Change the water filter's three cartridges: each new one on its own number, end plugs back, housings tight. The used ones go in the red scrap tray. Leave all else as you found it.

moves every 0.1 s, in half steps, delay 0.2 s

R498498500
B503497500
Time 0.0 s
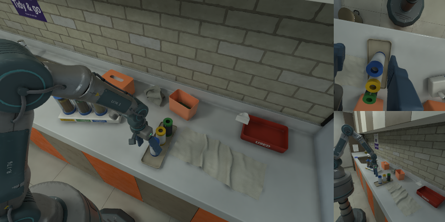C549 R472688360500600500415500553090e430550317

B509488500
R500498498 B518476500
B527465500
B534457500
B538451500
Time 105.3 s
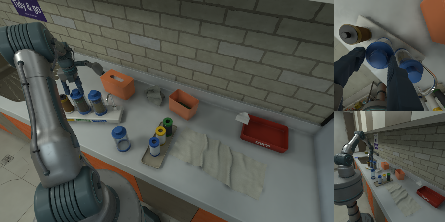C549 R381674436501600500598500520056e411560360

R502496490502530500500
R501496488502540500500
R499496485500552500500
R498498481498562500500
R496498481500572500500
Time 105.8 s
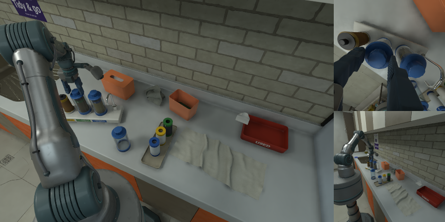C549 R381674435500600500600500497056e411558359

R494498480500578500500
R492498480500582500500
R490496481500584500500
R487496483500584500500
R485496485500582502500
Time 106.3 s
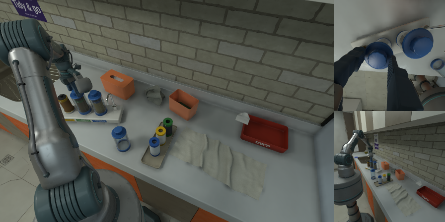C549 R380674431500600500577500436056e411557357

R482498488500582502500
R480496490500582500500
R479496493500582500500
R480496496500582500500
R484498501500584502500
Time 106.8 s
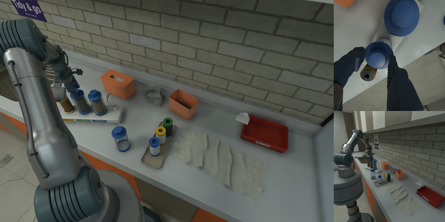C549 R375674428500600500514500401056e409556356

R483498503500584502500
R482496506500582500500
R482496506500582500500
R486496509502582500500
R490498510502582500500
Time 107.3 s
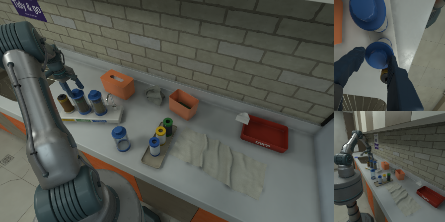C549 R370674430500600499445500417056e406558357

R493496513502582500500
R493498513502582502500
R497498516502584502500
R499498514500584500500
R501496516500582500500
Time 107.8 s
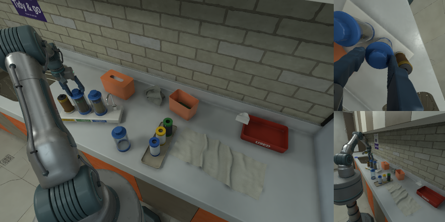C549 R368674433500600500403500475056e405561358

R503496517502582500500
R507496516502582500500
R511496515502582500500
R512496513500582500500
R514498511500582500500
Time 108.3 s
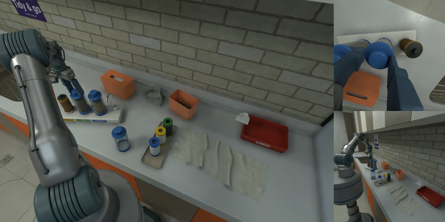C549 R369674438500600500411500546056e405565361

R516498510500582500500
R519498508502582498500
R520496504502584498500
R520496500500584498500
R519496498500582500500
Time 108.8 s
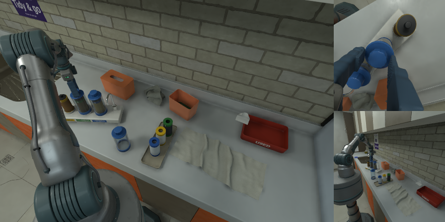C549 R372674441500600500464500593056e407567363

R519498496500582500500
R520498492500582500500
R521496490500582498500
R517496487500576498500
R513496488500568500500
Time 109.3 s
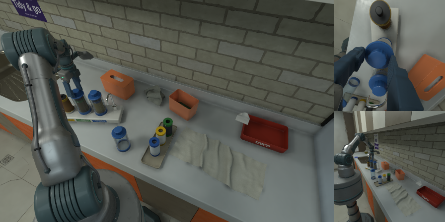C549 R377674441500600500529500596056e409565363

R509498486500558500500
R509496488500548500500
R506498489500536498500
R504498493500524500503
R499498494500512500500
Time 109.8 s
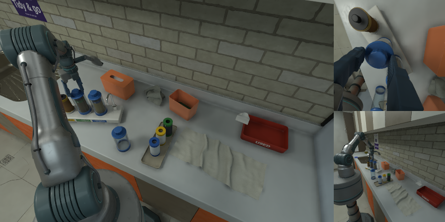C549 R380674439500600500579500562056e411562362

R497496493500504500490
R493496492
R493496492500500500488
R495496493
R499496494500500500492
